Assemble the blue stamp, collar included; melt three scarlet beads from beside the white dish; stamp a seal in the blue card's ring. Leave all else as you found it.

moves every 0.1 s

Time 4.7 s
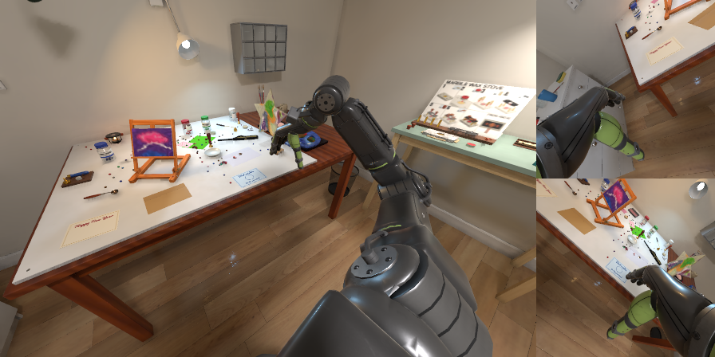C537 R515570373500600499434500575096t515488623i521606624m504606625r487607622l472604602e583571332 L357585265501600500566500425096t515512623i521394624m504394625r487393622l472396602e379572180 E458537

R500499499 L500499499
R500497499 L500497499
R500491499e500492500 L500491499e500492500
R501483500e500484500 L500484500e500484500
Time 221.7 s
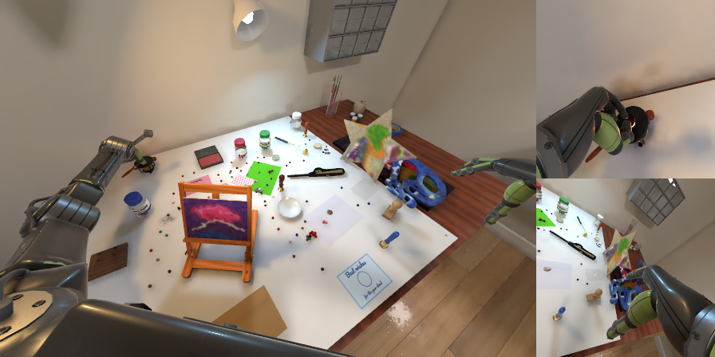C548 R617581311500598517501483598096t515488623i521606624m504606625r487607622l472604602e626583221 L361633402499597525574517435000t518466607i519446608m507455566r490458559l478460553e394582300 E510548

Lt500502500i500498500
Lt500505501i499495500
Lt500507500i498489500m500500502r500500502l500500501
Lt500503500i499491500m500501505r500500503l500500503
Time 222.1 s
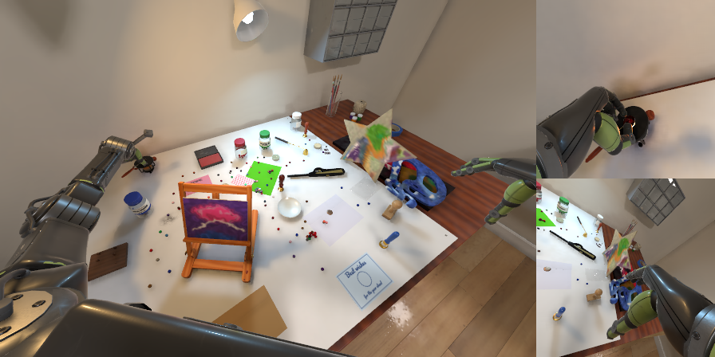C548 R617581311501598517501483598096t515488623i521606624m504606625r487607622l472604602e626583221 L361633402499597525574517435009t517471607i518439608m507456567r490458560l478460554e394582300 E510548

Lr500499503
Lm500501505r500500502l500500503
Lm499500504r500500502
Lt500499500r500500502l500500502
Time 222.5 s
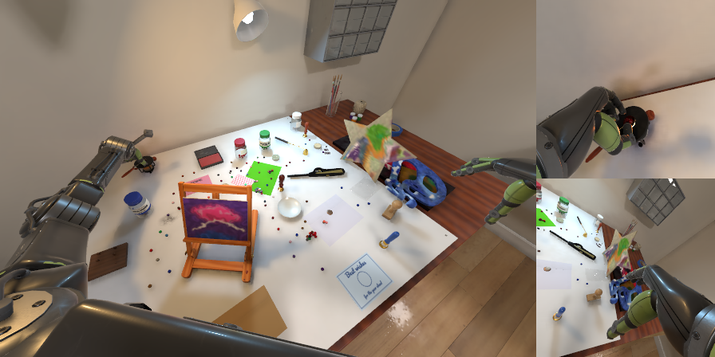C548 R617581311501598517501483598096t515488623i521606624m504606625r487607622l472604602e626583221 L361633402499597525574517435010t518471607i518436608m506457573r490458563l478460557e394582300 E510548

L500495499r500500502
L500488499m500500501
L498485496498498500500r500501501l501501501
L496488491495494499500
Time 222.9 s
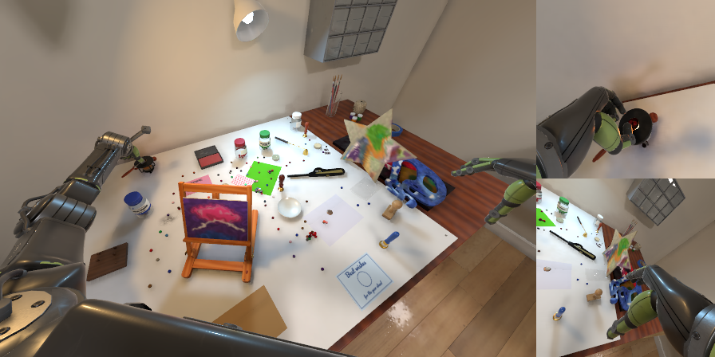C548 R617581311501598517501483598096t515488623i521606624m504606625r487607622l472604602e626583221 L361628401499597523576516437009t518470607i518436608m506457574r490458565l478460559e393581299 E510548

L495493486493489498500r500501501
L493497482491487498500
L492498481490487498500r500501501
L492499481490487498500
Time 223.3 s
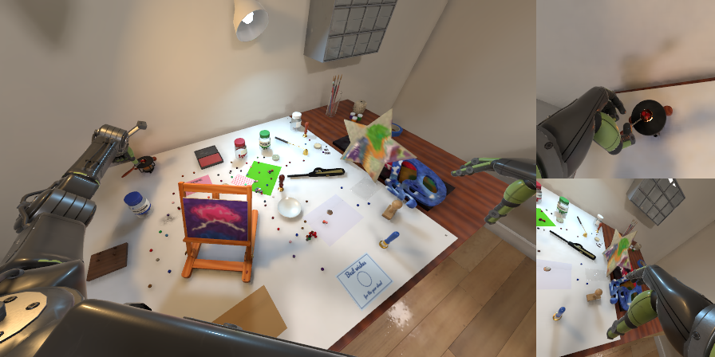C548 R617581312501598517501483598096t515488623i521606624m504606625r487607622l472604602e626583221 L357628394499600509587506451009t518470607i518436608m506457574r490459566l479461559e394578301 E510548

L494499484491489499500
L496499488493491499500
L497498492496494499500
hold
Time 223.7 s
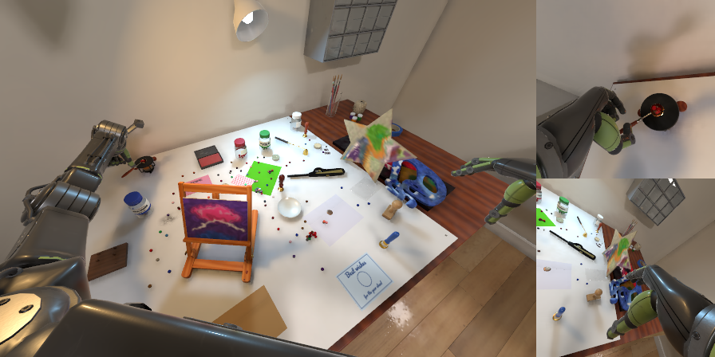C548 R617581311501598517501483598096t515488623i521606624m504606625r487607622l472604602e626583221 L355628389500600501592500461009t518470607i518436608m506457574r490460566l479461559e396576304 E510548

hold
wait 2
Ri501500500r500492501l500499501 L500499499
Ri502500500m501500500r500462496l502480507
Rm502500500r502437471l505448499
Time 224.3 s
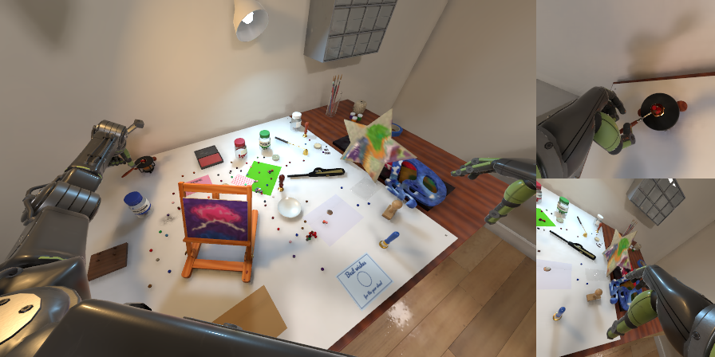C548 R617581311500598517501483598096t515488623i522605624m504606625r487594623l472600605e626583221 L355628389500600500592500461009t518470607i518436608m506457574r490460566l479461559e396576304 E510548

Ri502500500m502500500r502445450l507437472
Rr502472451l505457452
Rr501495472
Rl500500481
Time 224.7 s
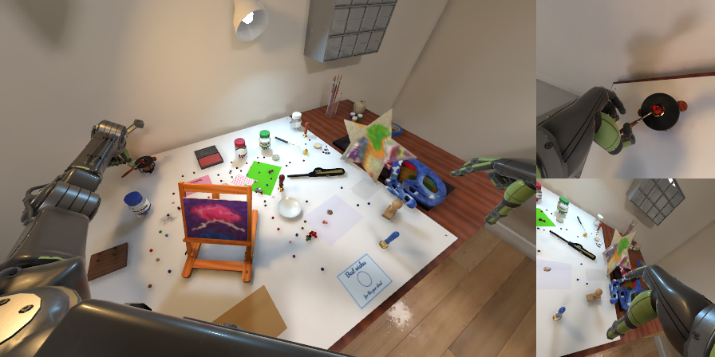C548 R617581311501598517501483598096t515488623i524605624m506606625r489540570l478538565e626583221 L355628389500600500592500461009t518470607i518436608m506457574r490460566l479461559e396576304 E510548

Rr500501497
R496505498499496500500t500511501i500485501m500488500r500500498l501500498
R489516497498490499500t500512501
R482528497496484498500t500513501i500487500m500488500
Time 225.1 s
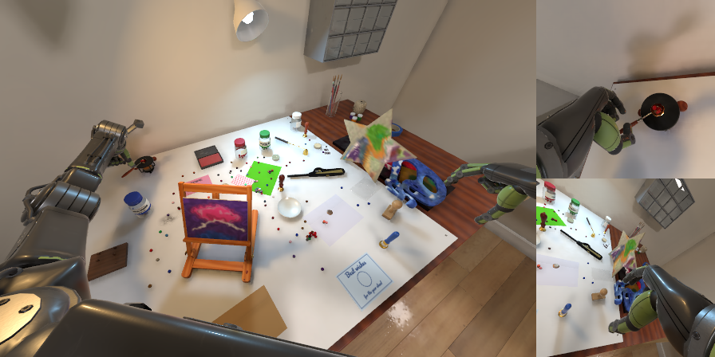C548 R614586311500599515491485598080t515498624i524591626m506596625r490540566l479539560e625584220 L355628389500600500592500461009t518470607i518436608m506457574r490460566l479461559e396576304 E510548

R476537496494479498500t500512500i500490500m500488500
R472541495493476498500t500513500i500488500m500488500
R471542495494475498500t500512500i500488500m500488500
R474540496494476499500t500511500i500489500m500488500
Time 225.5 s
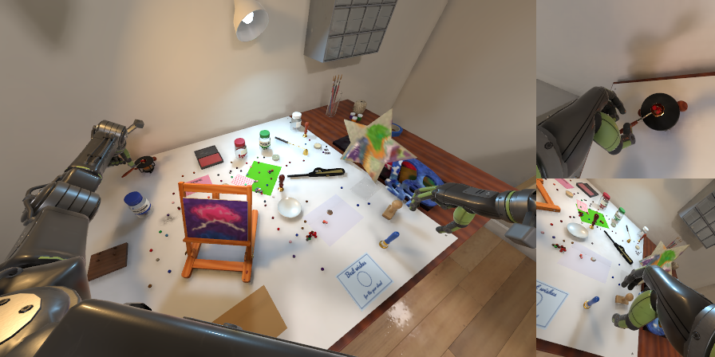C548 R602604309499600505456495590053t515512624i524578625m506582625r490540566l479539560e623589220 L355628389500600500592500461009t518470607i518436608m506457574r490460566l479461559e396576304 E510548

R477535496494479499500t500511500i500490500m500488500
R483529497496485499500t500510500i500495500m500489500
R491524498499492500500t500508500i500496500m500495500
R497516498500497500500t500503500i500498500m500497500
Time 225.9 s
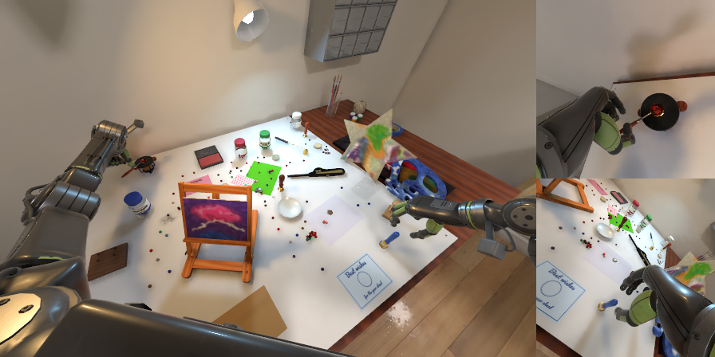C548 R595616308500600500440500580032t515523624i524571626m506570625r490540566l479539560e621591221 L355628389500600500592500461009t518470607i518436608m506457574r490460566l479461559e396576304 E510548

R500507498t500500499
Rt500505499i500496499m500496499r500500499l500500498
Rt500501500i500499500m500499500r501500500l500500499
R500499499r501500500
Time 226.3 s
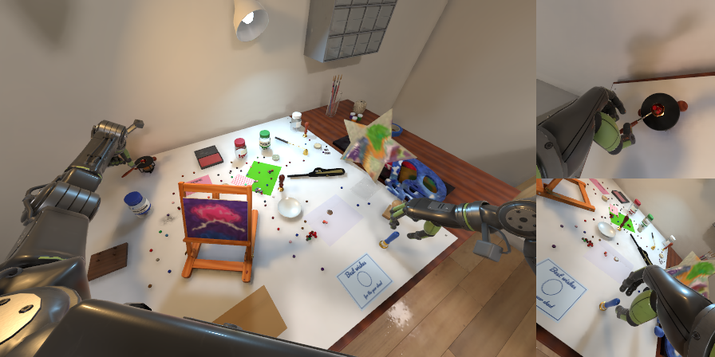C548 R595617308500600500440500580027t515526624i524568625m506568625r490540566l479539559e621592221 L355628389500600500592500461009t518470607i518436608m506457574r490460566l479461559e396576304 E510548

R500504499t500499500i499500500m500499500r500500501
R501513500t500506499i499496499m500496499r499500499l500500499
R501518501t500502500i500498500m500499500r499500500l500500501
R501518500t500506499i500497499m500498499r500500498l500501499
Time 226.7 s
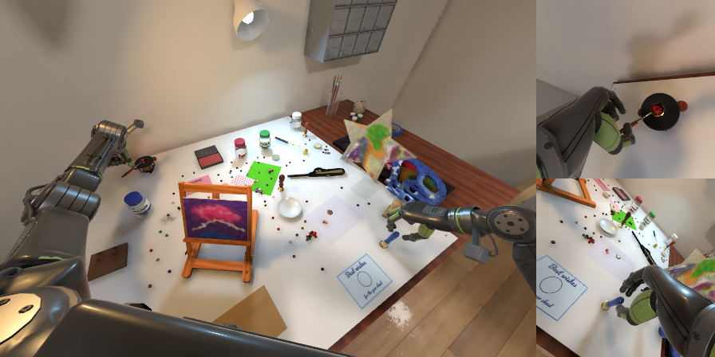C548 R595623309500600500440500580023t515528624i523566625m506566625r490540566l478539559e620594220 L355628389500600500592500461009t518470607i518436608m506457574r490460566l479461559e396576304 E510548

R501515499t500498501i501502501m500502501r500500501l500500501
R501512499
R500508499r500500501
Rt500498500i500501500
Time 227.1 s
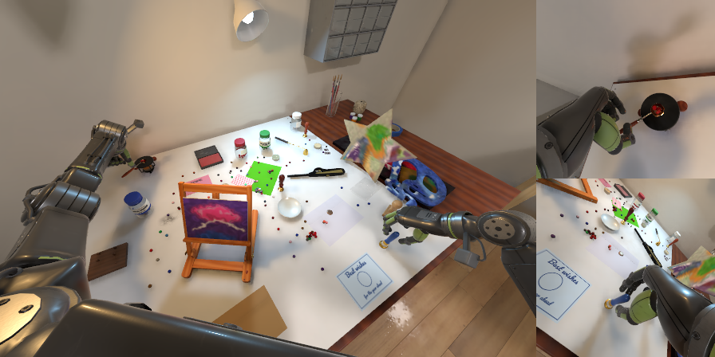C548 R596628309500600500440500580026t515527624i524568626m506567626r490540566l478539560e618596219 L355628389500600500592500461009t518470607i518436608m506457574r490460566l479461559e396576304 E510548

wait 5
R501499499
hold
hold
hold
Rt500505500i500495500m500494500
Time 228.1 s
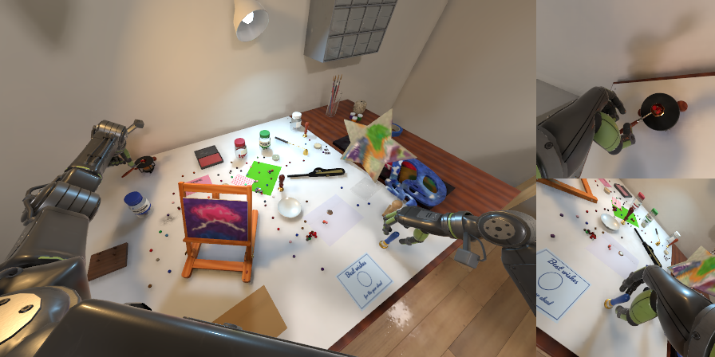C548 R596628309500600500440500580027t515526624i524568625m506568626r490540566l478539560e618596219 L355628389500600500592500461009t518470607i518436608m506457574r490460566l479461559e396576304 E510548

hold
Ri500494500m500494500
Rt500504500i500494500m500494500
Rt500504500i500494500m500494500
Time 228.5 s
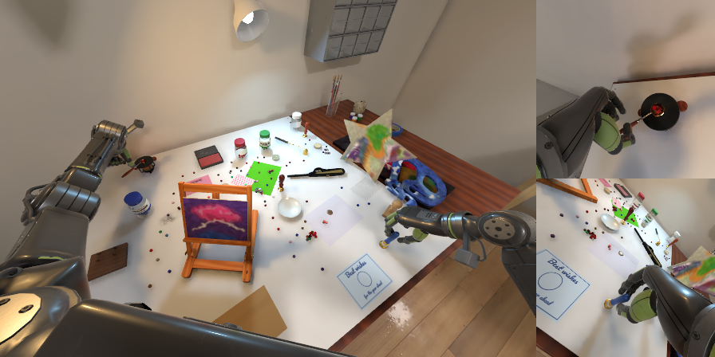C548 R596628309500600500440500580013t515531624i524560626m506560626r490540566l478539560e618596219 L355628389500600500592500461009t518470607i518436608m506457574r490460566l479461559e396576304 E510548

Rt500504500i500494500m500494500
Rt500504500i500494500m500494499
Rt500501500i500498500m500498499
Rt501506498i499497498m500497498r500500499l501500499
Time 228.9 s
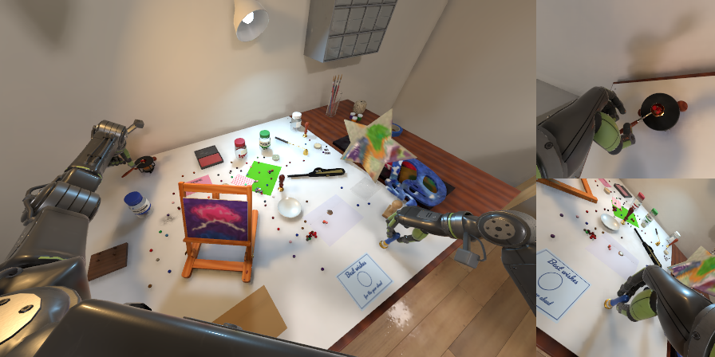C548 R596628309500600500440500580009t515532625i524557626m506556626r490540566l478539560e618596219 L355628389500600500592500461009t518470607i518436608m506457574r490460566l479461559e396576304 E510548

R501500499t501512496i498496497m500496497r500500497l501500497
Rt501514495i498495497m500495497
Ri499494498r500500497
Ri499493498m500494497r500500497l501501497
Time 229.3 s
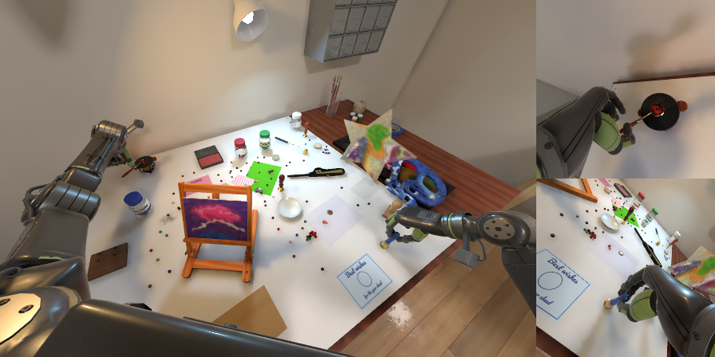C548 R596628309500600500440500580006t516535624i524558625m506556625r490540563l479539557e618596219 L355628389500600500592500461009t518470607i518436608m506457574r490460566l479461559e396576304 E510548

Ri499492498
Rt500511497r500500497
Rr500500497l500500498
hold
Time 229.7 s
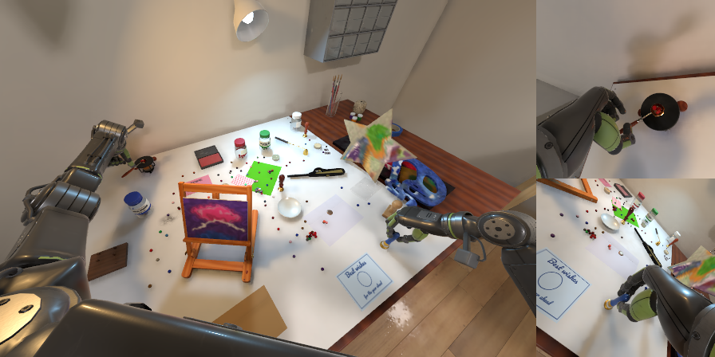C548 R596628309500600500440500580006t515534624i524556626m507556625r490540560l479540554e618596219 L355628389500600500592500461009t518470607i518436608m506457574r490460566l479461559e396576304 E510548

Ri498494498m499494498r500501497l500500498
hold
hold
Rt502512496r500501499l500501499
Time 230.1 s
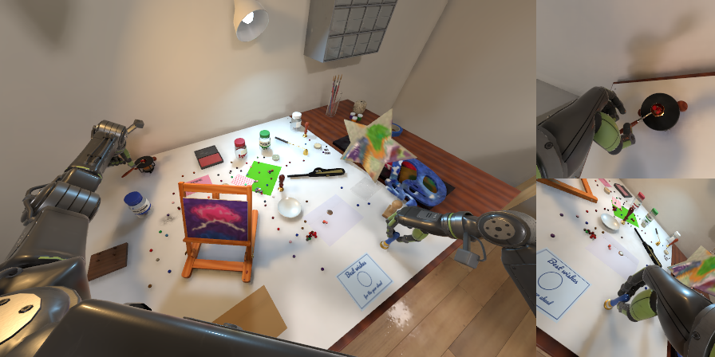C548 R596628309500600500440500580006t515534624i524557626m506555625r490541557l479540552e618596219 L355628389500600500592500461009t518470607i518436608m506457574r490460566l479461559e396576304 E510548

hold
R500494499
R500489499t501512496i499493497r499501499l500501499
R500486499
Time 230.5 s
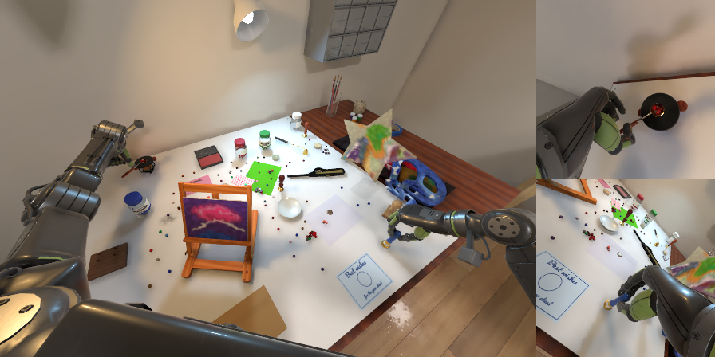C548 R596625309500600500440500580006t515535624i524557626m506555625r490542556l478541551e619595219 L355628389500600500592500461009t518470607i518436608m506457574r490460566l479461559e396576304 E510548

R500486499
R499485502e502498508
R497483507
R491483521
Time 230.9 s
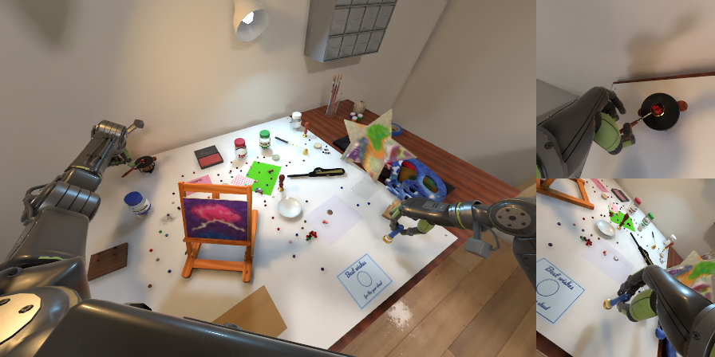C548 R595619310500600500440500580006t515535624i524557625m506555625r490542556l478542551e620594223 L355628389500600500592500461009t518470607i518436608m506457574r490460566l479461559e396576304 E510548

R484483537
R479482547
R477481551
R476480551501501501500
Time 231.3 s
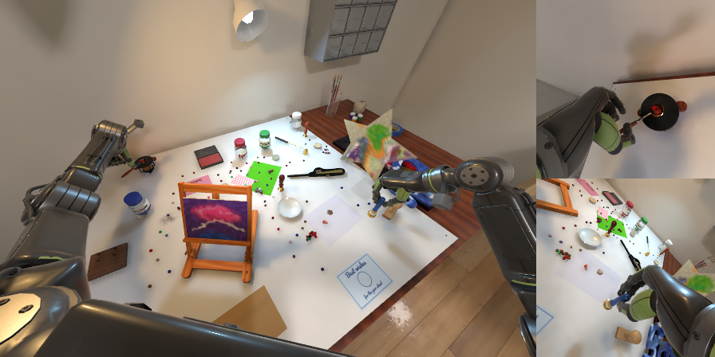C548 R587612330500600499439501579006t515535624i524557625m506555625r490542556l478542551e617594246 L355628389500600500592501461009t518470607i518436608m506457574r490460566l479461559e396576304 E510548

R476480551
R477480551
R477480551
R478480550
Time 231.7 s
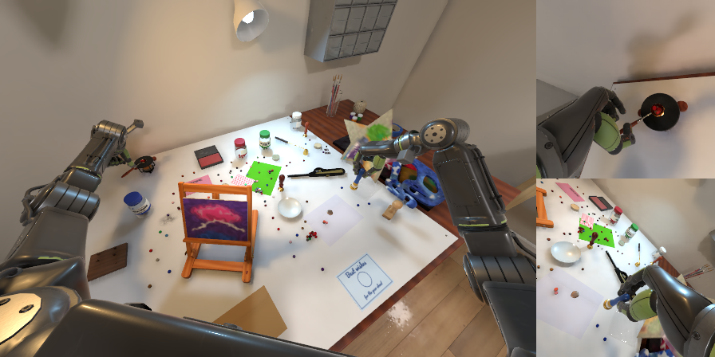C548 R575603355499600499439500580006t515535624i524557625m506555625r490542556l478542551e607590270 L355628389500600500592500461009t518470607i518436608m506457574r490460566l479461559e396576303 E510548

R479481549
R481483543
R484486535502501500500
R489489527
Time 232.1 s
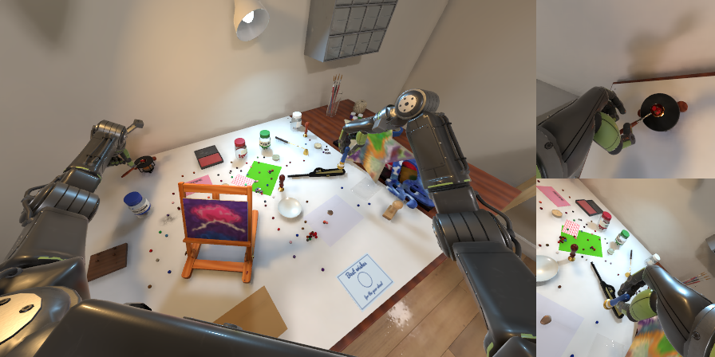C548 R568598371500600499440501580006t516535624i524557625m506555625r490542556l478542551e595580287 L355628389500600500592500461009t518470607i518436608m506457574r490460566l479461559e396576303 E510548

R493492519
R497495510
R499498503
hold
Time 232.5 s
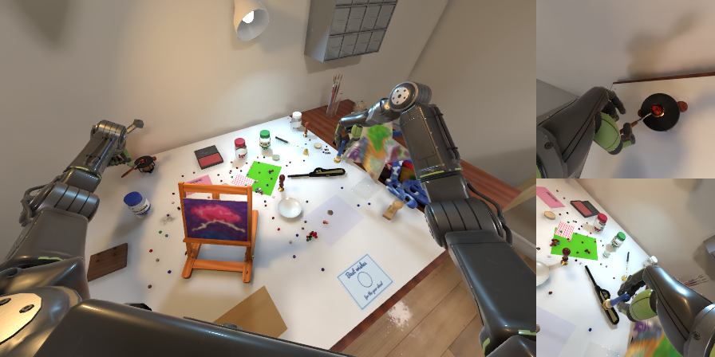C548 R565596377500600500440500580006t516535624i524557625m506555625r490542556l478542551e591576291 L355628389500600500592500461009t518470607i518436608m506457574r490460566l479461559e396576303 E510548

hold
hold
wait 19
Rt500511496r500501500
hold
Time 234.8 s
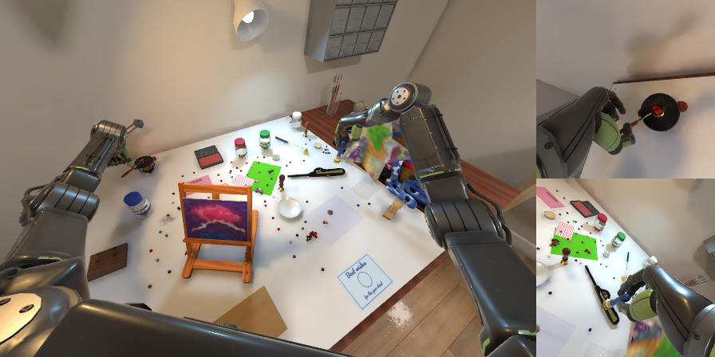C548 R565596377500600500440500580006t515535624i524557625m506555625r490542556l478542551e591577291 L355628389500600500592500461009t518470607i518436608m506457574r490460566l479461559e396576303 E510548

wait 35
Ri498492497
hold
hold
hold
hold
hold
hold
hold
hold
hold
hold
hold
hold
hold
hold
hold
hold
hold
hold
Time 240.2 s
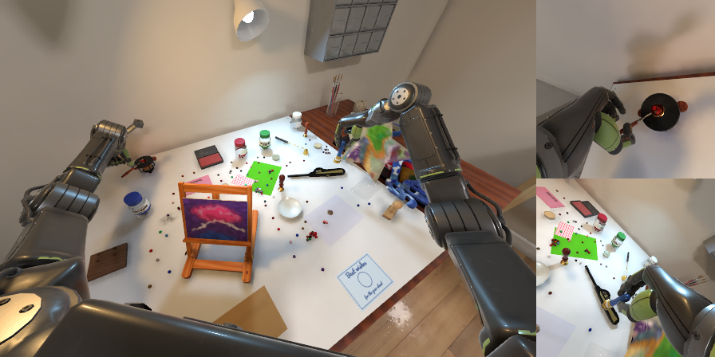C548 R565596377500600500440500580006t515535624i524556625m506555625r490543556l478542551e591577291 L355628389500600500592500461009t518470607i518436608m506457574r490460566l479461559e396576303 E510548

hold
hold
hold
hold
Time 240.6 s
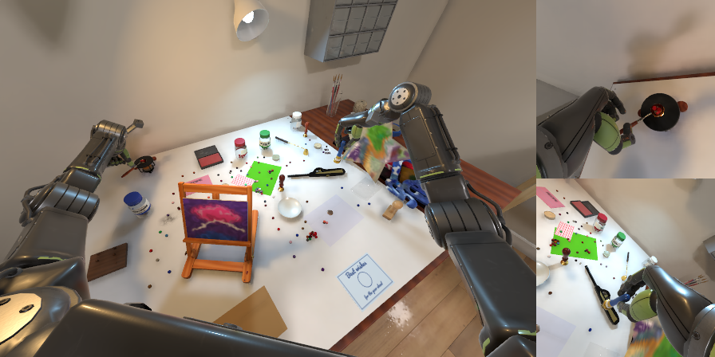C548 R565596377500600500440500580006t515535624i524556625m506555625r490543556l478542551e591577291 L355628389500600500592500461009t518470607i518436608m506457574r490460566l479461559e396576303 E510548

hold
hold
hold
hold
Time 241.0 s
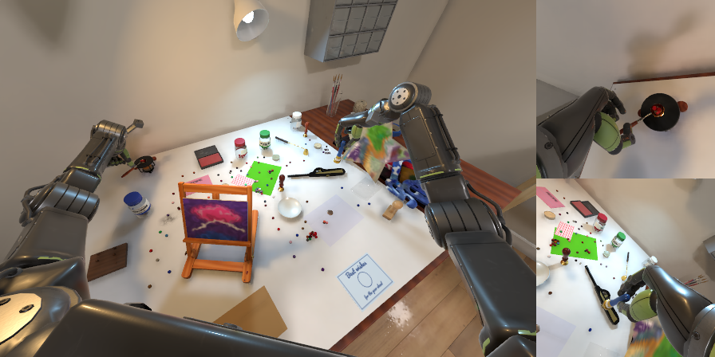C548 R565596377500600500440500580006t515535624i524556625m506555625r490543556l478542551e591577291 L355628389500600500592500461009t518470607i518436608m506457574r490460566l479461559e396576303 E510548

hold
hold
hold
hold
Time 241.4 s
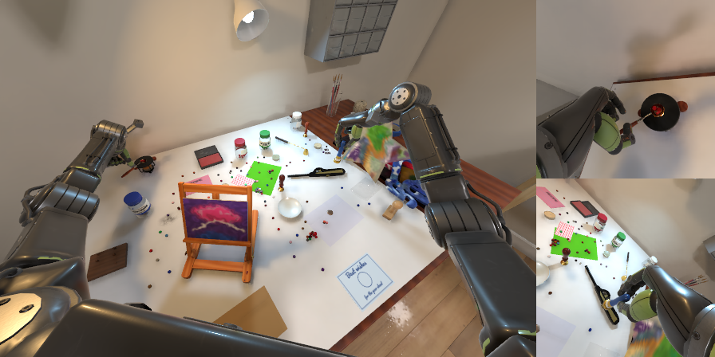C548 R565596377500600500440500580006t515535624i524556625m506555625r490543556l478542551e591577291 L355628389500600500592500461009t518470607i518436608m506457574r490460566l479461559e396576303 E510548

hold
hold
hold
hold
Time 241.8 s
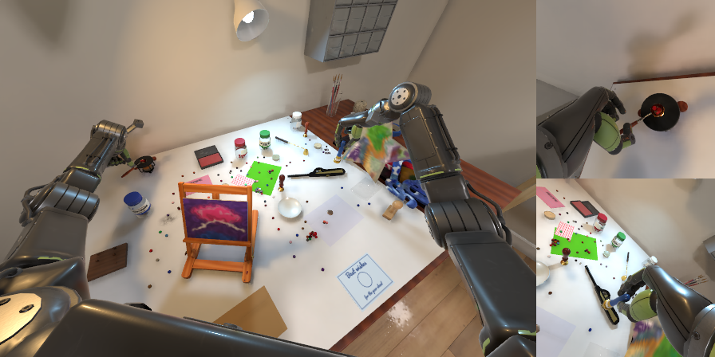C548 R565596377500600500440500580006t515535624i524556625m506555625r490543556l478542551e591577291 L355628389500600500592500461009t518470607i518436608m506457574r490460566l479461559e396576303 E510548

hold
hold
hold
hold
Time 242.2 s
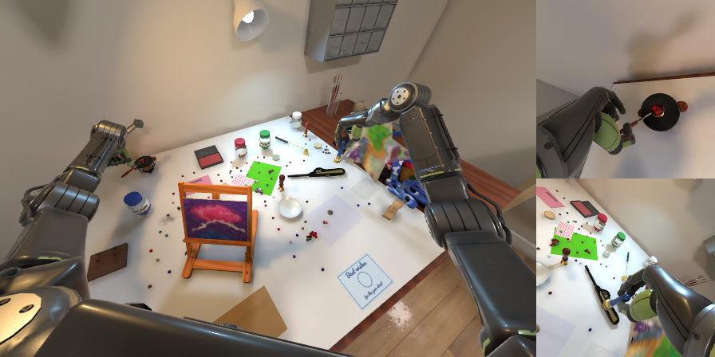C548 R565596377500600500440500580006t515535624i524556625m506555625r490543556l478542551e591577291 L355628389500600500592500461009t518470607i518436608m506457574r490460566l479461559e396576303 E510548

hold
hold
hold
hold
